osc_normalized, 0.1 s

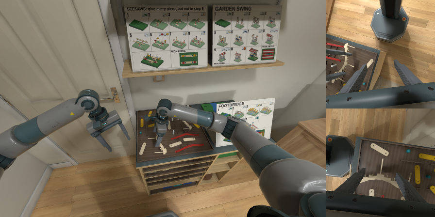R 565 -45 101, 3 19 -98, 100 -2 3, 99. L 489 148 214, -13 -20 -97, -42 90 -13, 87. Base. Head -10 42. Camera 139 -14 736, 73 -13 -67, -17 -98 0

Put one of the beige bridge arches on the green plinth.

[-0.021, 0.013, 0.031, 0.050, 0.004, 0.017, -0.47, 0.005, -0.033, 0.011, -0.037, 0.025, 0.085, -0.23, 0.000, 0.000, 0.000, 0.000, 0.000]
